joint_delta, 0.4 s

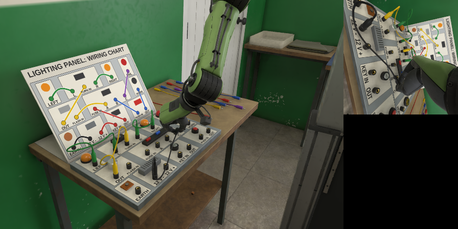R joints -49 44 103 -76 84, 59 -489 897, -52 -9 -85, 37 -92 -13, 1, tips 15 36 124, 16 58 125, 7 45 62, -10 43 56. Torso joints 922. Camera 693 -148 1332, -77 -44 -47, -50 87 1

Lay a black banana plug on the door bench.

R459545567518510499t502512496i502489496m500500500r500500500
